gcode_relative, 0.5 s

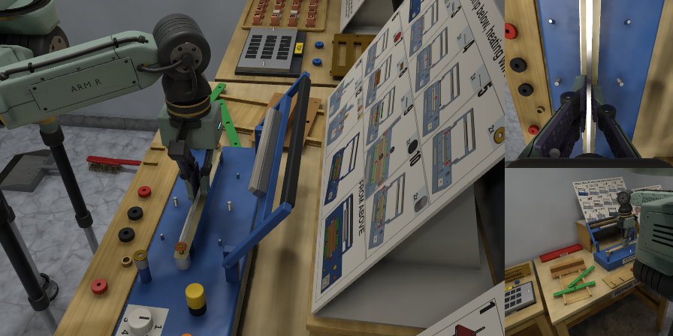R 599 -227 112, 0 0 -100, 100 -1 0, 5. Base. Camera 793 -822 660, -13 76 -64, 99 14 -4

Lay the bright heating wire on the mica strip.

G91 G1 X0.9 Y1.0 Z-4.4 A0.0 B0.0 C0.0 S0.0
